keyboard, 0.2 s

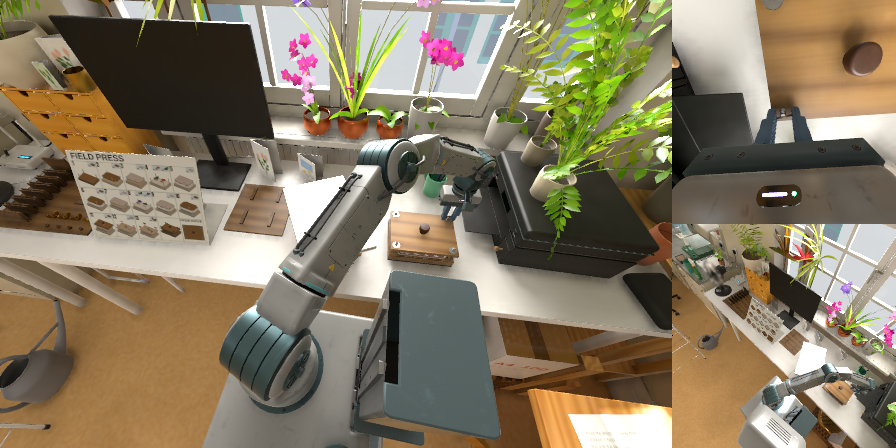R 382 688 557, 0 100 0, -99 0 12, 21. Base. Head -80 53. Camera 773, 0 80 61, 100 0 0

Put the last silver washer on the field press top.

> s1 x21
